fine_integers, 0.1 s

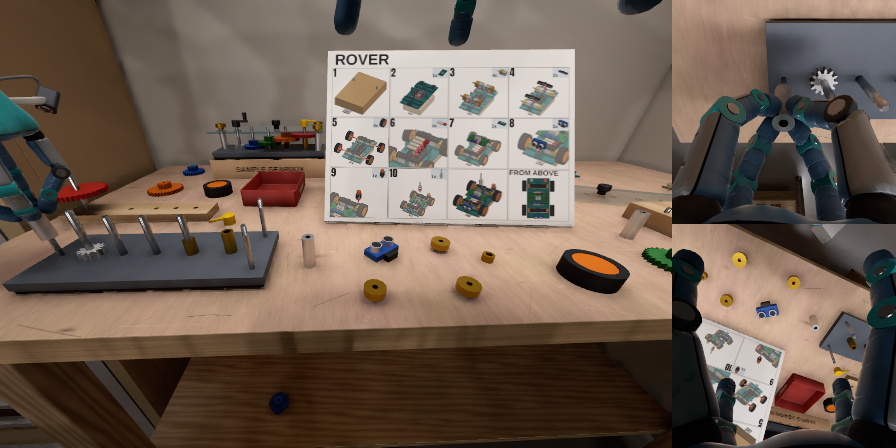R 354 18 247, 0 0 -100, 0 100 0, 126, tips 0 -73 123, 72 0 123, 0 72 123, -72 0 123. L 281 446 86, 2 0 -100, 92 -39 1, 10, tips 0 11 123, 12 0 123, 0 -12 123, -11 0 123. Base. Head 19 29. Camera 163 30 203, 83 29 -48, 33 -94 0
35418,1769,24686,-1,-31401,1,12610,0,-7254,12323,7236,0,12329,0,7236,12329,-7236,0,12329,28133,44639,8623,26187,17259,253,959,0,1129,12273,1183,0,12279,0,-1169,12321,-1136,0,12266,0,0,0,3395,5037

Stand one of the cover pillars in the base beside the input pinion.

35408,1773,24689,-1,-31408,1,12610,0,-7253,12323,7235,0,12329,0,7235,12329,-7235,0,12329,28059,44595,7679,26184,17272,240,0,0,-52,11588,-404,0,11374,0,437,11419,431,0,11361,0,3,0,3395,5037
